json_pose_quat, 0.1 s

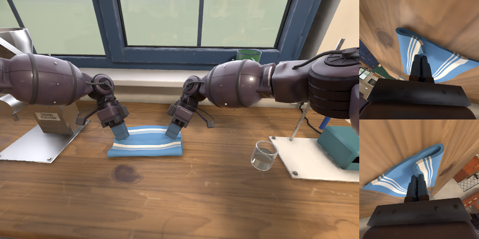R 696 67 922, -37 45 -81, -92 -9 37, 2. L 676 234 921, -32 -38 -87, 92 8 -37, 3. Head 4 34. Camera 260 6 1282, 82 6 -56, 7 -100 0
{"right": {"position": [0.696, 0.067, 0.922], "rotation": [0.026, -0.672, 0.675, 0.304], "gripper": 0.002}, "left": {"position": [0.676, 0.234, 0.921], "rotation": [0.001, 0.629, 0.735, -0.255], "gripper": 0.003}, "head": [0.074, 0.600]}

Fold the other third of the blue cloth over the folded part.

{"right": {"position": [0.701, 0.067, 0.915], "rotation": [0.024, -0.670, 0.677, 0.304], "gripper": 0.000}, "left": {"position": [0.682, 0.235, 0.913], "gripper": 0.005}}
